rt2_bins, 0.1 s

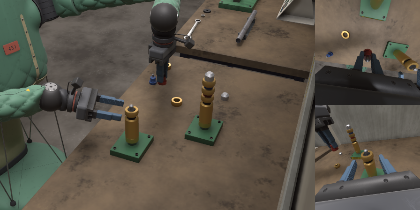R 777 -210 150, 86 47 -19, 47 -88 0, 65. L 818 -15 181, -1 0 -100, 7 -100 0, 21. Camera 1405 -1092 914, -40 72 -57, 87 50 2

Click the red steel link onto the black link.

0 135 132 126 128 127 128 104 127 110 134 128 128 128 255
